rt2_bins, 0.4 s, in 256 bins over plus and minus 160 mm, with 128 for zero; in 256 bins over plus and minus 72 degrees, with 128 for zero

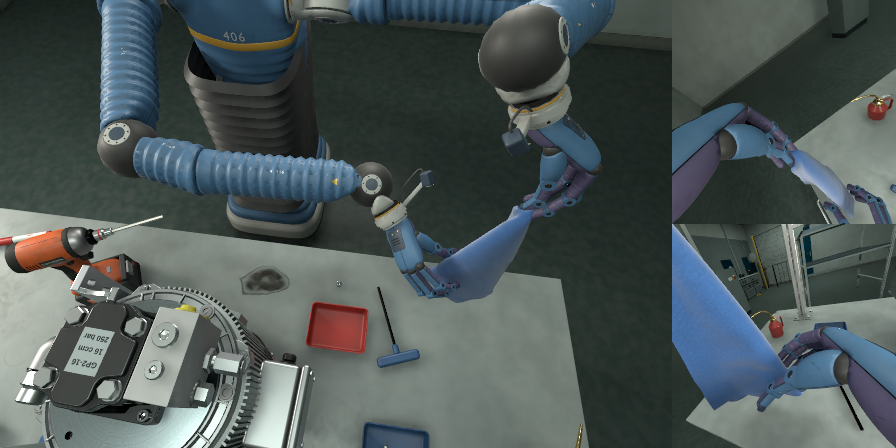R 665 583 159, 3 84 -54, 100 -4 0, 59, tips 15 4 143, 23 79 142, 6 79 142, -10 79 137. L 653 636 381, 25 0 -97, -7 -100 -2, 0, tips 6 -38 142, 18 -45 143, 7 -50 147, -10 -42 138. Camera 955 380 837, -46 -5 -88, -13 99 1

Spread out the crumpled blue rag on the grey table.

0 128 128 128 128 128 128 158 128 131 128 128 123 128 128 123 128 128 123 128 128 128 128 128 128 128 255 128 128 128 128 128 128 128 128 128 128 128 128
